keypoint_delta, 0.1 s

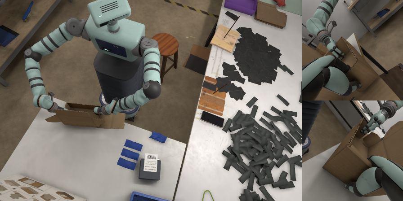R -434 1228 430, -4 100 -3, 96 3 -26, 4, tips 12 33 103, 19 48 104, 3 51 104. L -224 1199 438, -10 100 1, 99 10 -6, 0, tips 13 -32 103, 18 -41 105, 6 -41 104. Base. Camera 1992, 9 91 41, 100 -10 0

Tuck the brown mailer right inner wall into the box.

R499504500506501500497500502t506524488i498488494m501494498 L501504498499500501499500501t503475488i498517491m498509495 B500500500
